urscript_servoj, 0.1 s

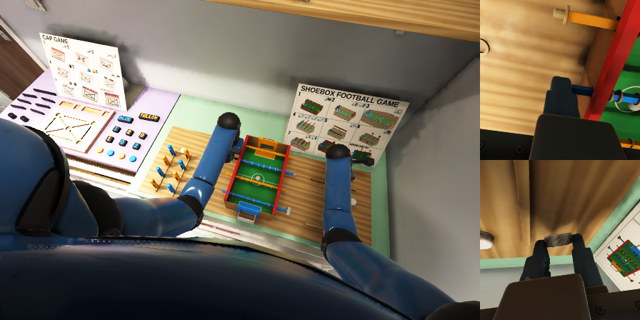R joints -2 17 69 -31 -77 -102, 578 -311 52, 18 -50 -85, 95 33 1, 29. L joints -5 13 86 0 -99 4, 515 180 79, 0 0 -100, -2 -100 0, 0. Torso joints 769. Base. Camera 92 19 876, 46 13 -88, 28 -96 0
servoj([-0.0330, 0.3019, 1.2085, -0.5407, -1.3502, -1.7877]) # right
rq_move(177) # right
servoj([-0.0844, 0.2294, 1.5036, -0.0026, -1.7361, 0.0675]) # left
rq_move(255) # left
set_torso([0.769])
set_base([0.000, 0.000, 0.0000])

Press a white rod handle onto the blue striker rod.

servoj([-0.0009, 0.3071, 1.3169, -0.2031, -1.5732, -1.7976]) # right
rq_move(255) # right
servoj([-0.0841, 0.2277, 1.4824, -0.0028, -1.7107, 0.0668]) # left
set_base([0.000, 0.000, 0.0002])
